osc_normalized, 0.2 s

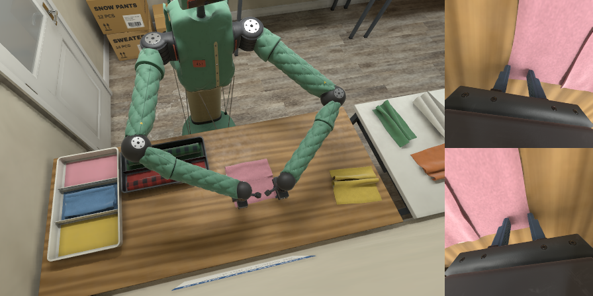R 829 18 19, 0 0 -100, 100 -2 0, 36. L 832 229 19, 0 0 -100, -100 1 0, 36. Base. Camera 1075 -143 1272, -42 11 -90, 23 97 1

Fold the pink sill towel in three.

[0.000, -0.002, -0.020, 0.000, 0.000, 0.000, 0.34, -0.001, -0.004, -0.019, 0.000, 0.000, 0.000, 0.35, 0.000, 0.000, 0.000]
